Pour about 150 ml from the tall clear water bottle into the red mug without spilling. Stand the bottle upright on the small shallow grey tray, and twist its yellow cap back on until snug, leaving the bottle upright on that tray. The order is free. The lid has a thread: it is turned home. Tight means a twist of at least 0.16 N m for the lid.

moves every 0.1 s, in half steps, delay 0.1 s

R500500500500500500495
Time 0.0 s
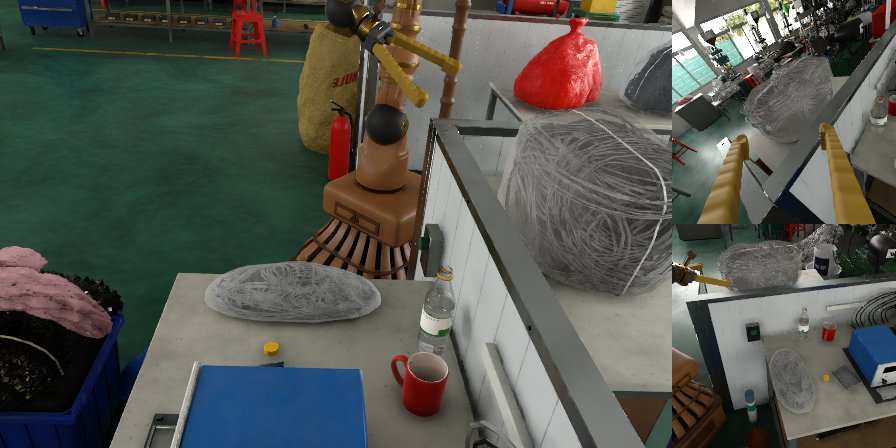C531 R572593582578545456441531426140

R496500494
R491502482499498502490
R481506461498496504500
R470510440497494505487
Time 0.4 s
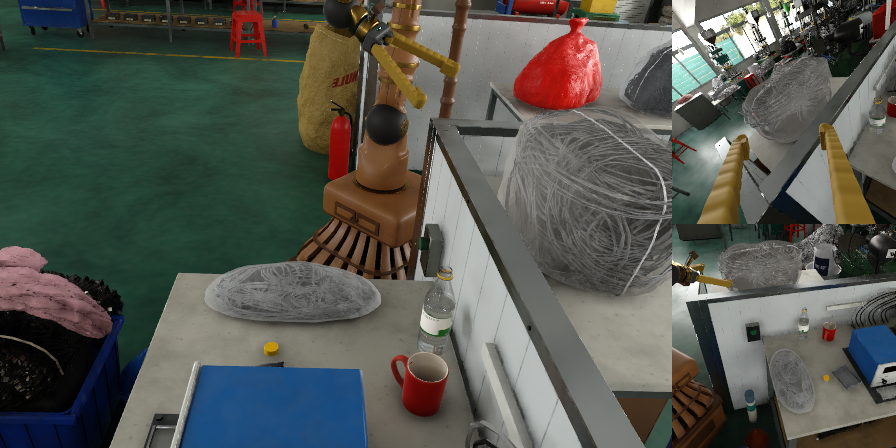C531 R570594579578545457441530425137

R461514422496494507500
R457520411495492506496
R457526409495492506500
R458532410495494506497
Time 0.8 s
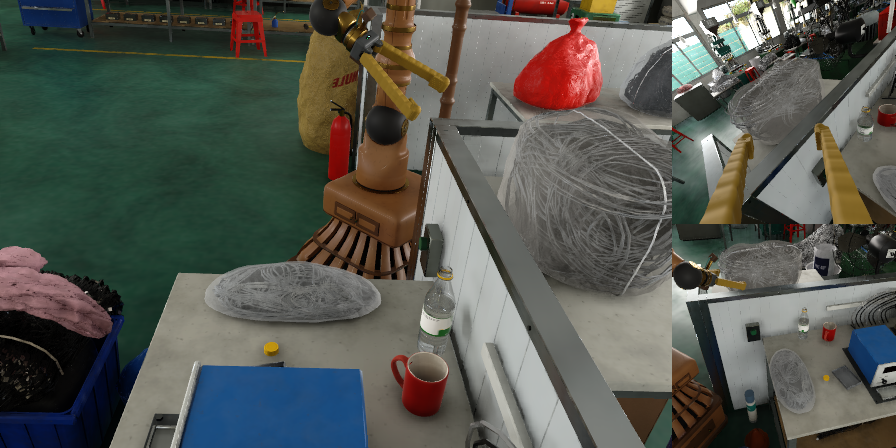C531 R562598561578548461445525420122

R461536409495494506500
R463538410495492506497
R465542410494492508500
R465546413494494508497
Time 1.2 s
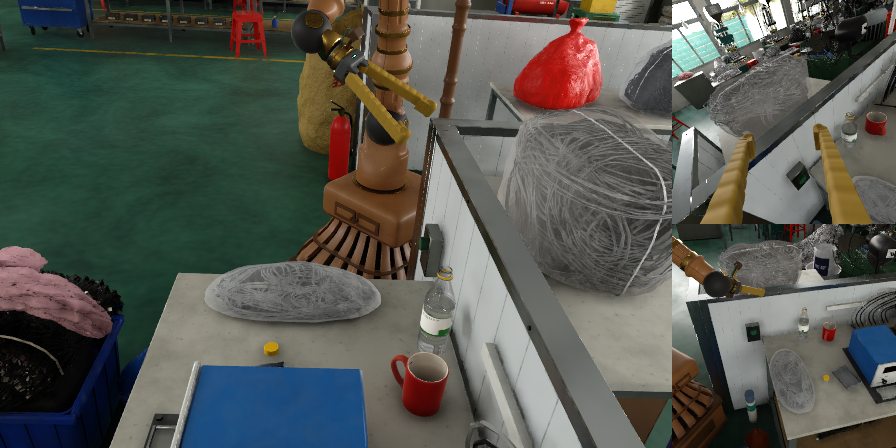C531 R553606541578551465450519416117

R467552414495494506500
R469556415495494506497
R473558417495494506500
R473560419493494505497
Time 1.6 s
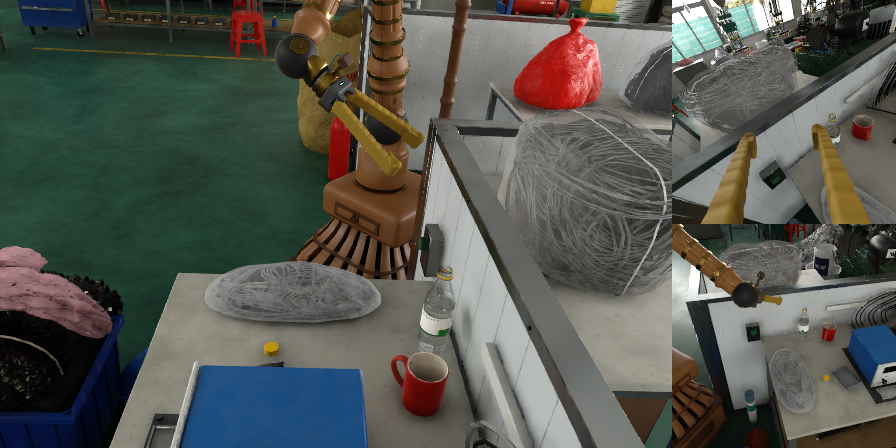C531 R546618522578554468454514412111

R475564420493494505500
R478568424495494506497
R481572426495494506500
R483574427495494506496
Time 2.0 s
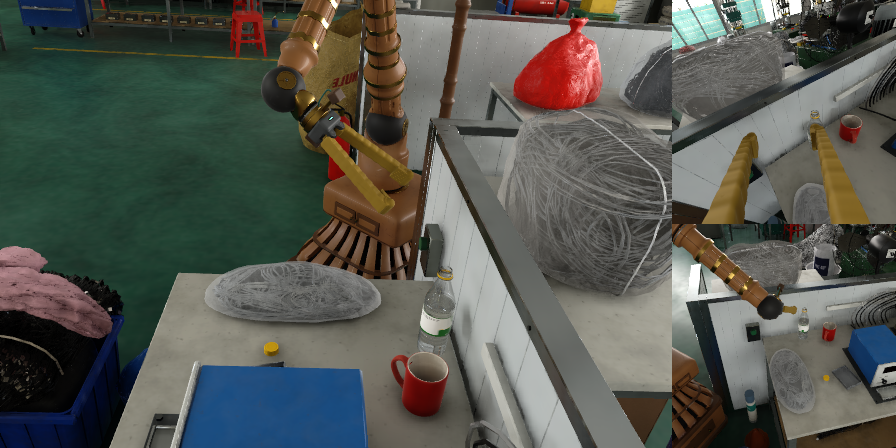C531 R541633504578556471460509409105

R487576428495494506500
R490578430495494506496
R495580435495494506500
R499584439496494504495
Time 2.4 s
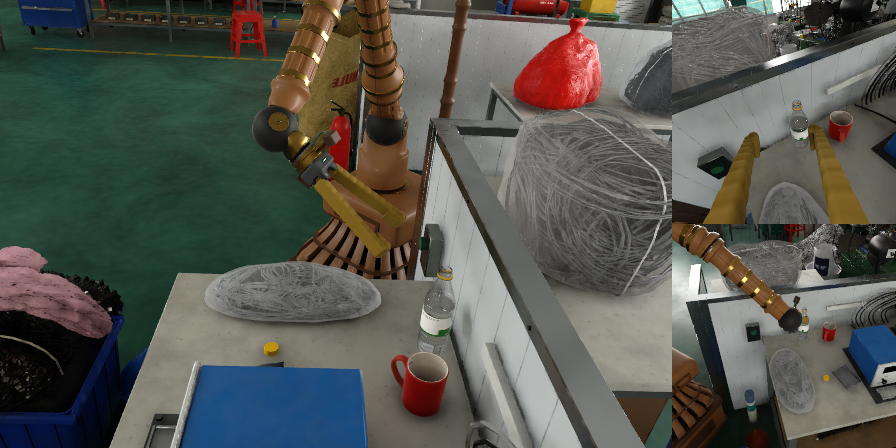C531 R538650488577559475466505406098

R506582445496496504500
R512576450494496504497
R514558464496498503500
R515536479
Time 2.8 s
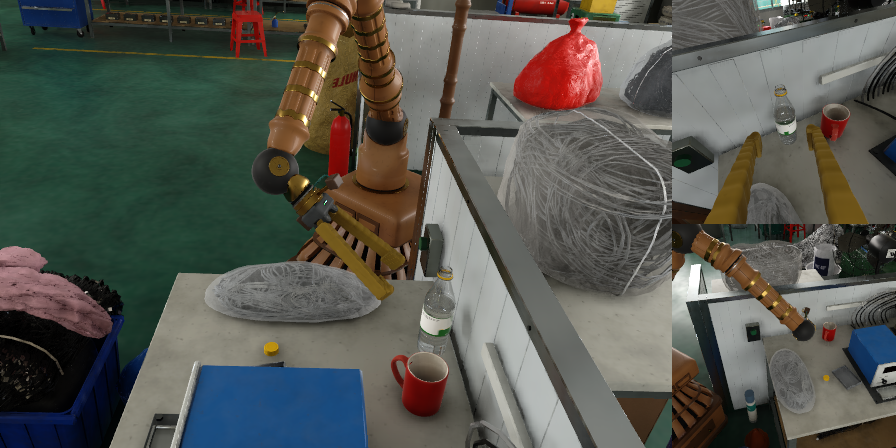C531 R540668476577560477471501404091

R512516490497500501500
R505506498
hold
hold
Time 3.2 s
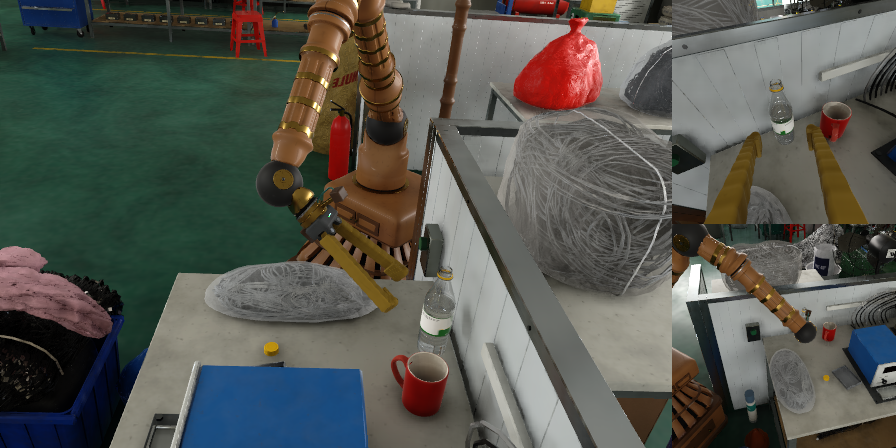C531 R542671475577560477471500404091

hold
hold
R507504499
R517512497
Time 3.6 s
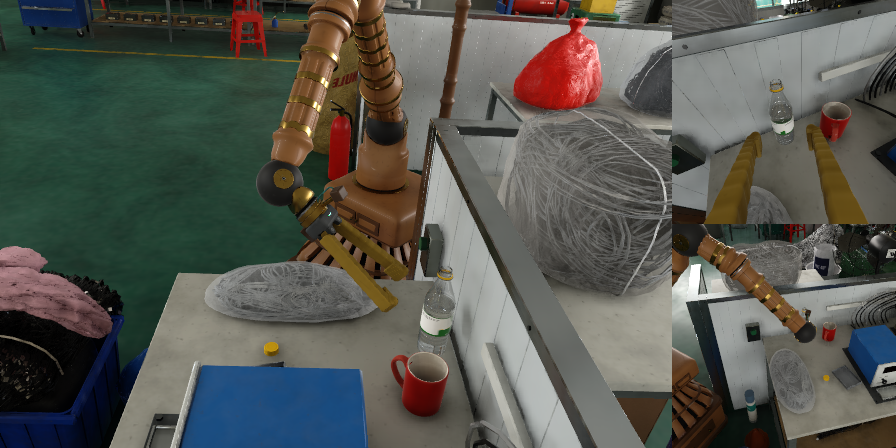C531 R542671475577560477471500404091

R532524494
R544534489
R547536486
R545534487
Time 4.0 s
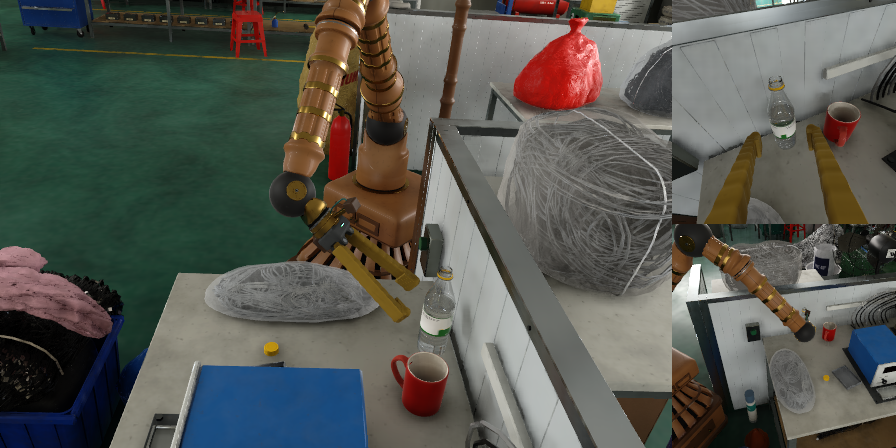C531 R550678473577560477471500404091

R542532488
R541530489
R537528489
R532526489
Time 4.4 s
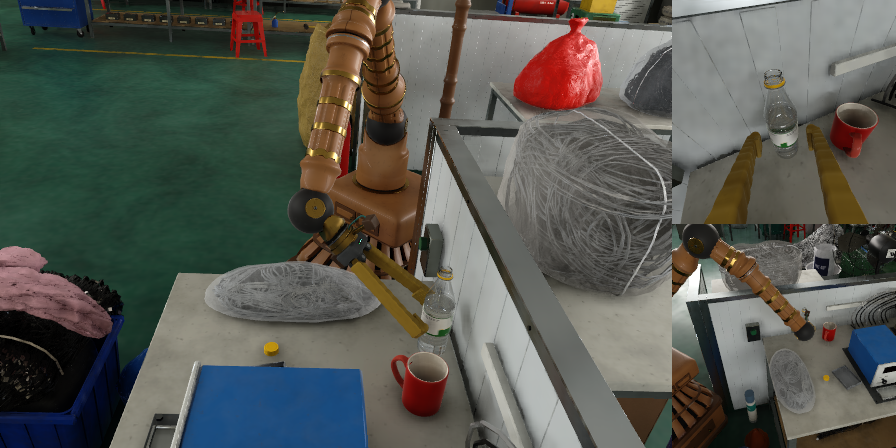C531 R559685470577560477471500404091

R527520491
R519514494
R508506497
R502502501
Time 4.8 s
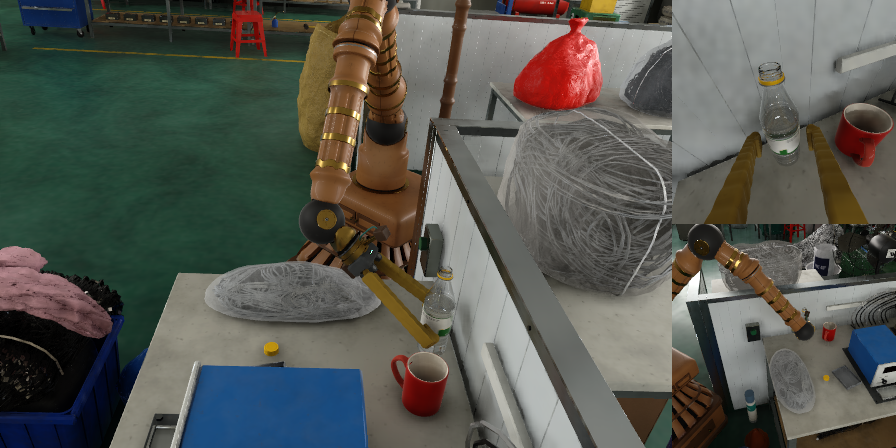C531 R565689468577560477471500404091

hold
R500498500500500500460
R500498500500500500460
R500500500500500500460
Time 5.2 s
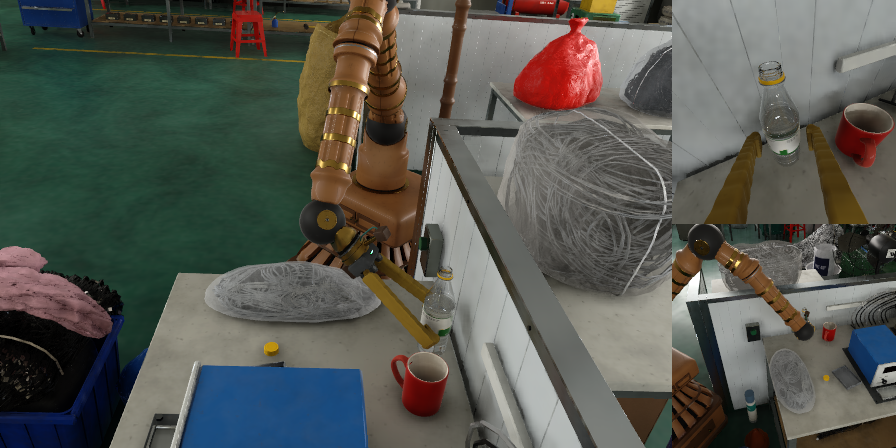C531 R565689468577560477471500404091

hold
hold
R500498500500500500465
hold
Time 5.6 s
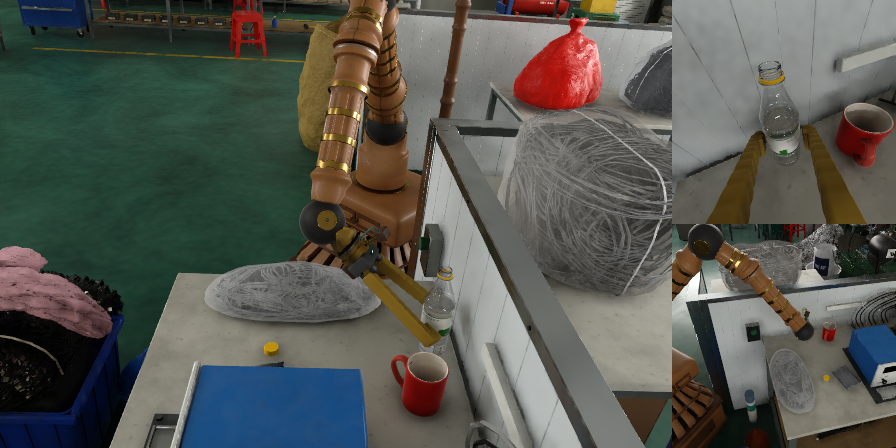C531 R565689468577560477471500404071

hold
hold
hold
hold
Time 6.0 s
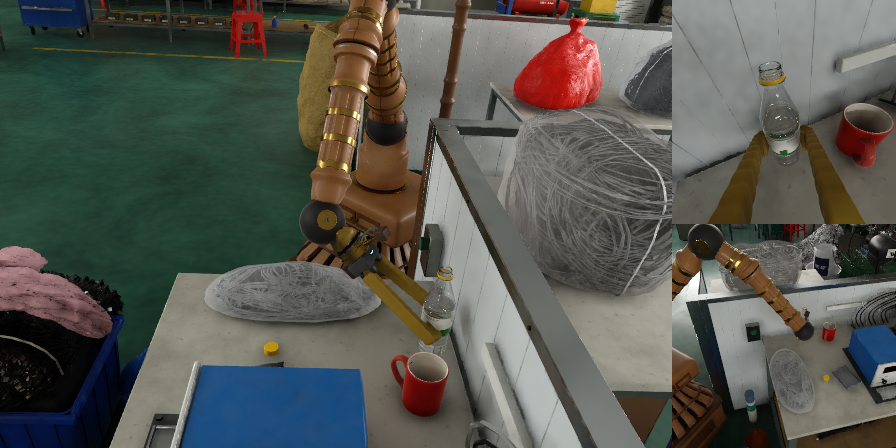C531 R565689468577560477471500404063

hold
R500490500
R497478501502502501500
R483464507504502500500
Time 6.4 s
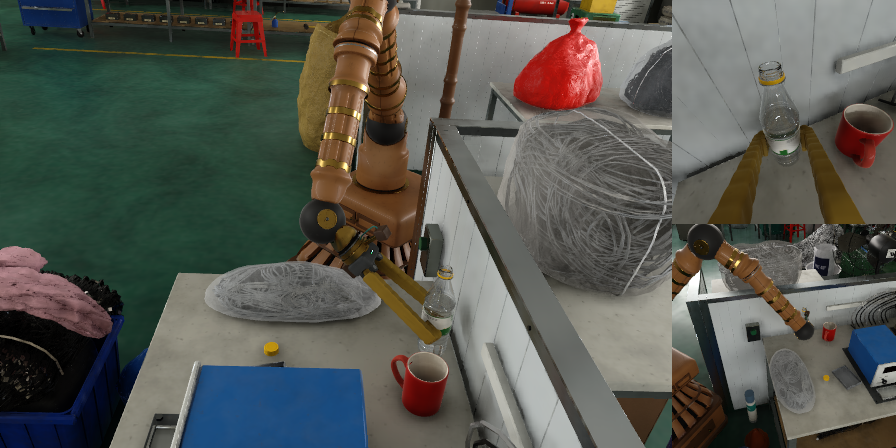C531 R565688468577560477471500404063

R469458513509502500500
R470460516521504499500
R480466517530506497500
R492476516534508499500
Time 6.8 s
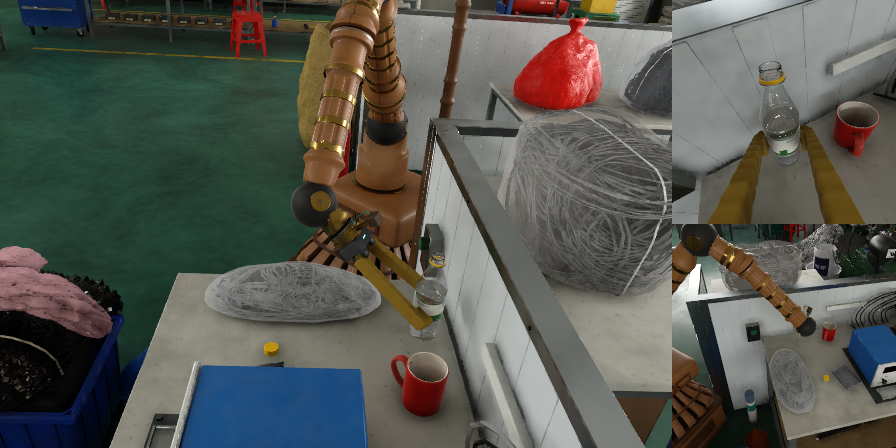C531 R559680471576562481468511406063

R497486514535510502500
R501492512537510503500
R502494510536510505500
R504496509533512505500
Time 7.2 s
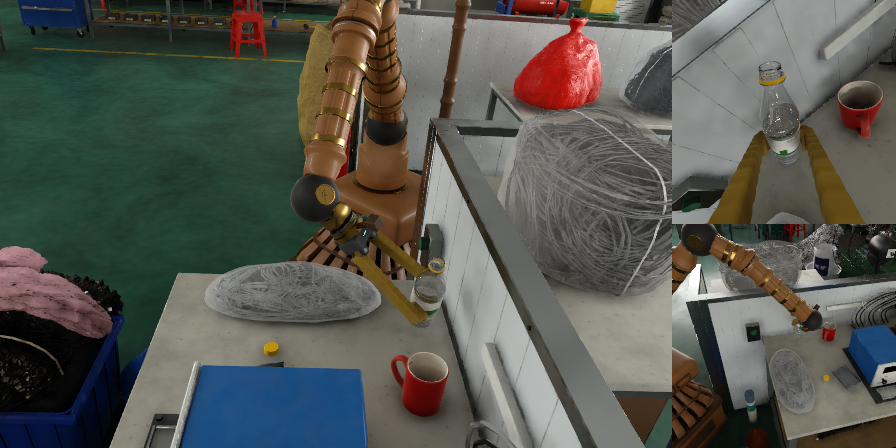C531 R558677474574567494460536415063

R503498508532514507500
R503500508533512510500
R502500505532512512500
R500500504532514512500
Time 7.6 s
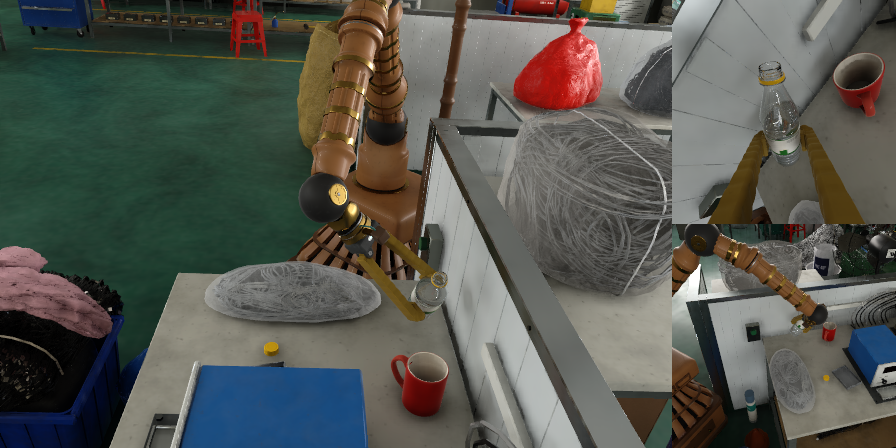C531 R559678476569573505450552431063

R499500502529516513500
R499502502529516514500
R497502501528516516500
R496500498528518516500
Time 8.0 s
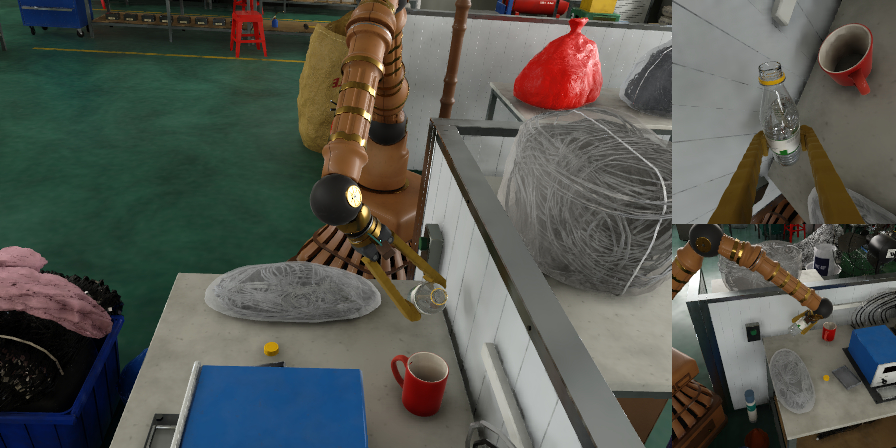C531 R559679477562577514436560452063

R496498496527518518500
R495500493524518519500
R496502489522518518500
R496500485516512513500
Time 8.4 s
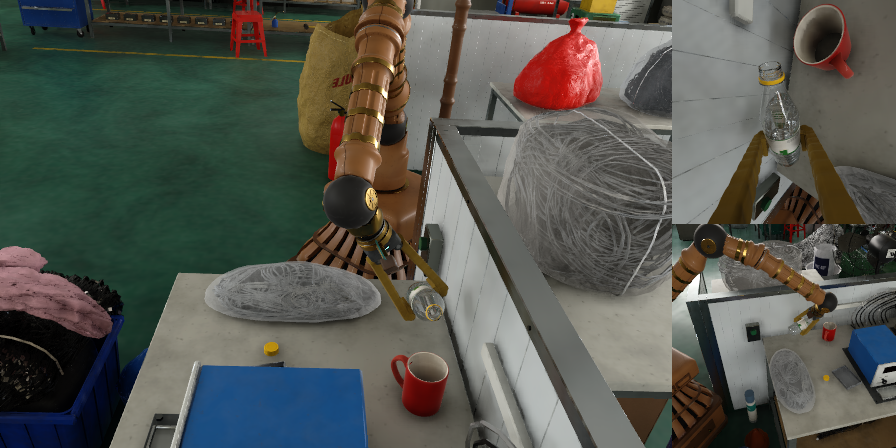C531 R558679475553582522422557474063

R496498487510506507500
R497496492503504504500
hold
hold
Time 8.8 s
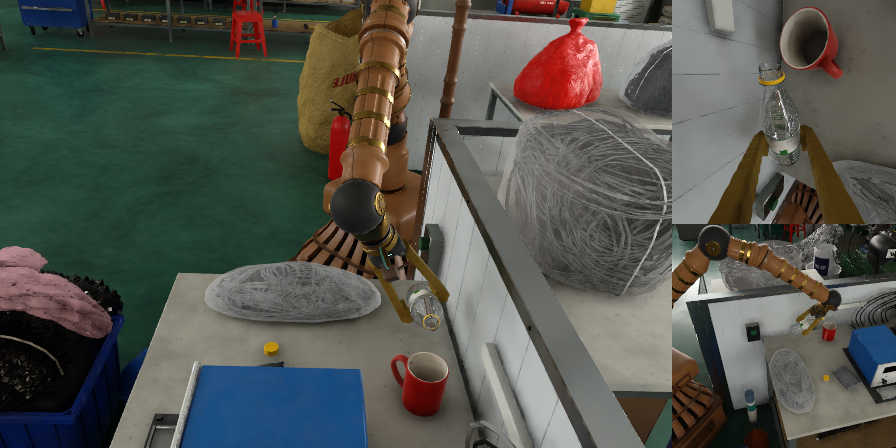C531 R557679473550583525418555481063

hold
R499498497505500498500
R499500493512500499500
R499502488519500498500
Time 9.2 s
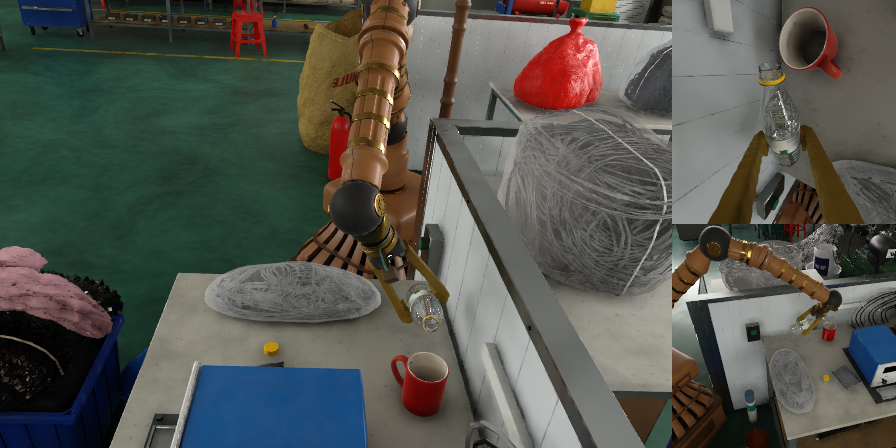C531 R557679473550582527418555483063

R500500487524500497500
R501498489527500496500
R499494493524500497500
R499488497521500497500
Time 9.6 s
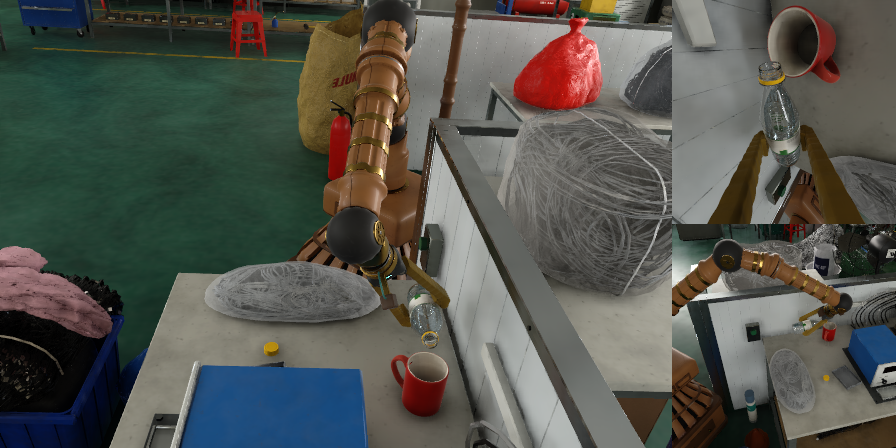C531 R557679470551576541419558493063

R500484500517500497500
R501484503514500498500
R501486503513500497500
R501488503510500498500
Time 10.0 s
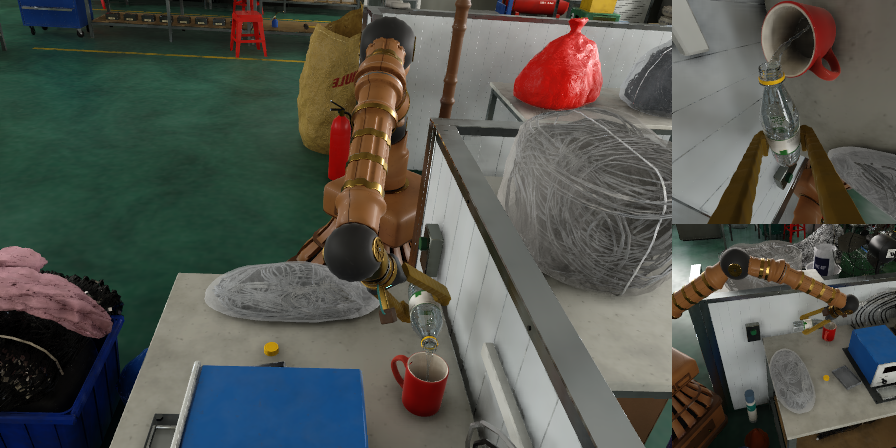C531 R557677470552569550420559501063

R501492503508500497500
R500492500507500499500
R500492500505500498500
R501492503505500498500
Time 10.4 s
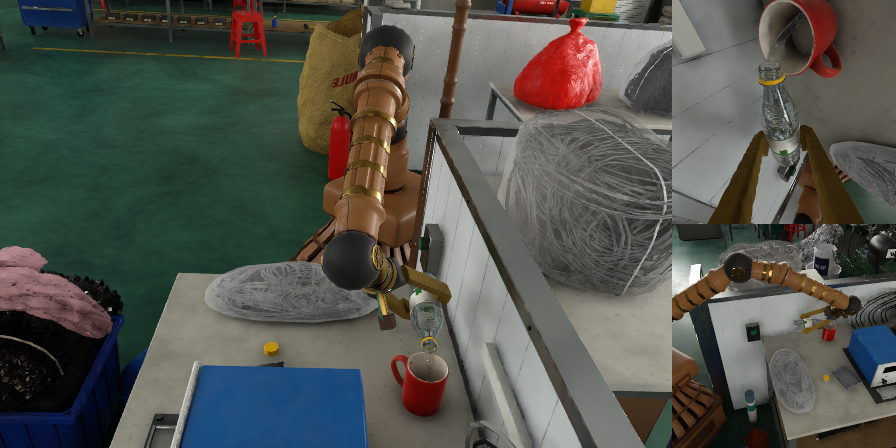C531 R557675471552566554420560504063

R499494502504500500500
R500496500503500499500
hold
hold
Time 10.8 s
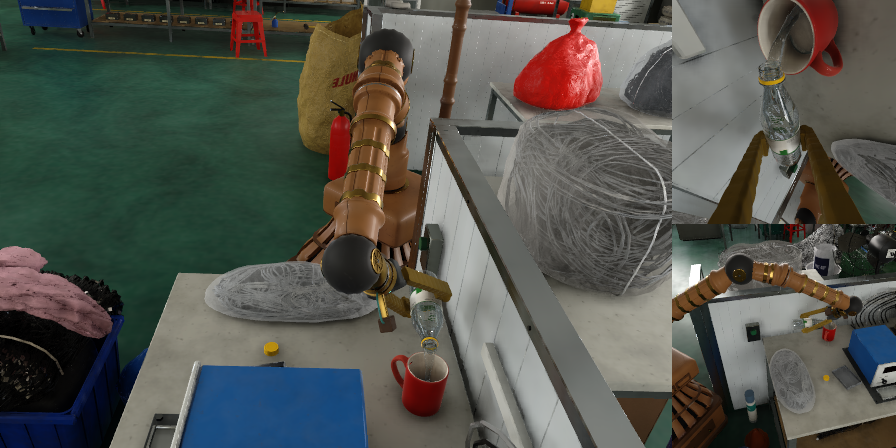C531 R557674471553564556420560506063

hold
hold
hold
hold
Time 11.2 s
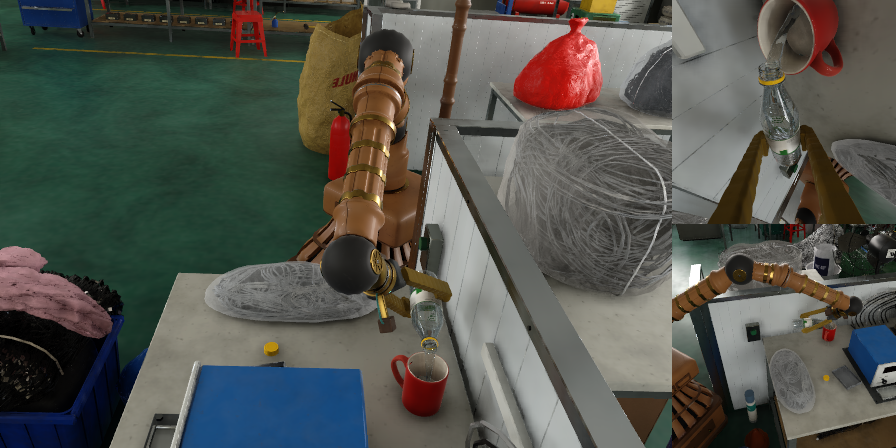C531 R557674471553564556421560506063

hold
hold
hold
hold
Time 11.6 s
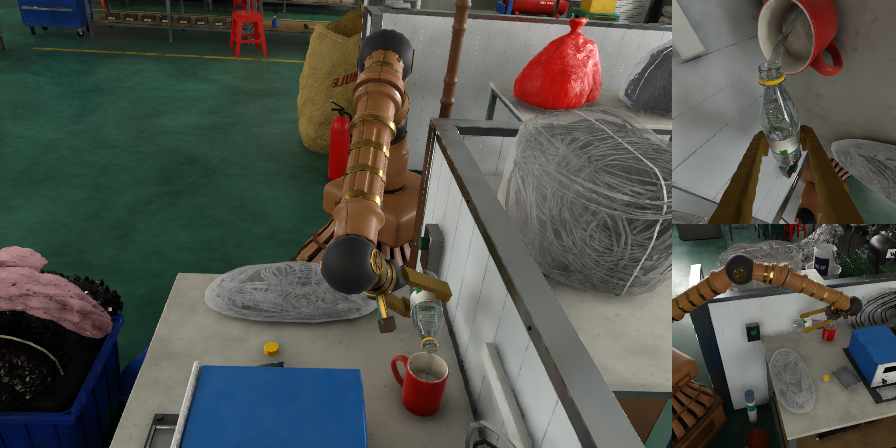C531 R557674471553564556421560506063

hold
hold
hold
hold
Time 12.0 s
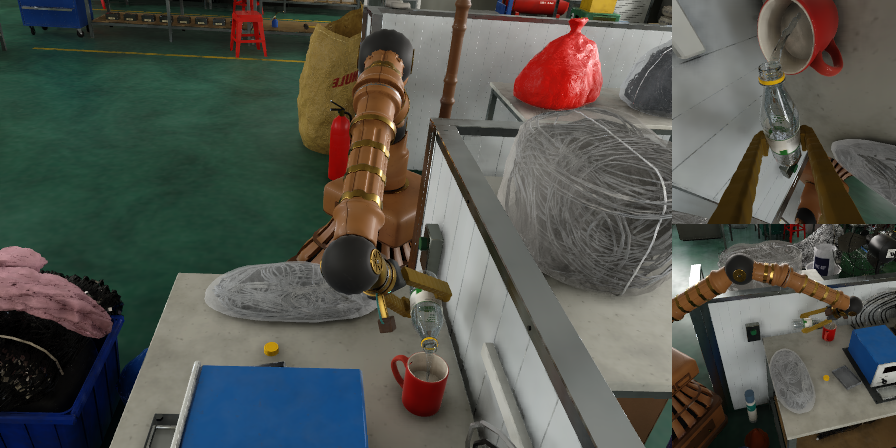C531 R557674471553564556421560506063

hold
hold
hold
hold
